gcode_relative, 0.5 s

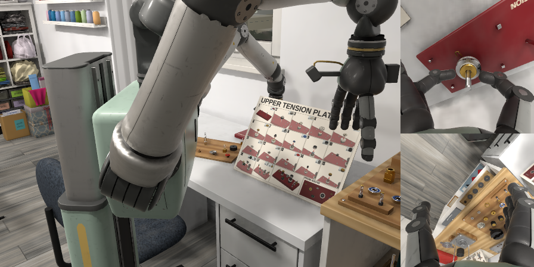R 467 -131 376, 0 0 -100, 0 100 0, 126, tips 0 -75 145, 23 74 147, 0 74 147, -23 74 147. L 395 726 53, 0 0 -100, -23 97 0, 35, tips 0 27 129, 23 -103 129, 0 -26 130, -23 -102 130. Base. Camera 261 -788 629, -12 93 -35, 99 11 -4

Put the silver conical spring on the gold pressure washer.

T2 G91 G1 X-0.5 Y0.0 Z22.2 A0.0 B0.0 C0.0 S35.7
